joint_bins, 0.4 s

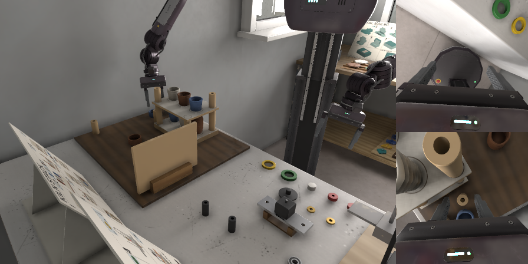R joints 41 92 -106 70 -12 34 45, 250 -631 805, 26 23 -94, 66 -75 0, 53. L joints -42 32 -27 124 -5 -56 49, 213 115 788, 22 -19 -96, 5 -98 20, 110. Torso joints 816. Base. Camera 1225 82 1322, -78 -40 -49, -45 89 -1

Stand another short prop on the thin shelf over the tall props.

110 99 120 98 161 132 149 123 128 128 128 128 128 128 128 255 128 128 128 128
